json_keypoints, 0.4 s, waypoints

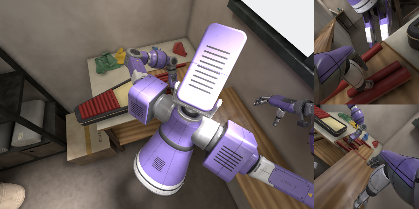R 331 -270 372, 0 0 -100, 47 88 0, 96, tips 15 -12 123, 21 106 124, 4 106 125, -13 107 122. L 387 260 48, 0 1 -100, 63 78 1, 18, tips 15 -24 124, 15 -70 126, 6 -44 74, -10 -40 66. Base. Camera -229 -63 1006, 41 30 -86, 60 -80 0
{"right": {"points": [331.1, -270.3, 492.4, 303.5, -321.6, 372.5, 357.7, -219.1, 372.2], "thumb": [15.0, -12.0, 123.1], "index": [21.1, 105.7, 124.2], "middle": [4.0, 106.2, 125.3], "ring": [-12.5, 106.7, 121.6]}, "left": {"points": [386.7, 259.0, 168.4, 398.7, 274.4, 48.5, 375.1, 245.1, 48.3], "thumb": [14.7, -24.2, 123.9], "index": [15.1, -70.0, 125.6], "middle": [6.4, -43.6, 74.2], "ring": [-9.9, -39.8, 65.5]}, "base": [0.0, 0.0, 0.000]}

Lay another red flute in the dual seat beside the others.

{"left": {"points": [383.7, 255.5, 161.1, 396.7, 270.1, 41.2, 372.6, 240.7, 41.0], "thumb": [14.9, -24.6, 124.0], "index": [15.0, -69.3, 125.5], "middle": [6.3, -43.7, 74.5], "ring": [-9.9, -39.8, 65.6]}, "base": [-0.3, 0.0, 0.000]}
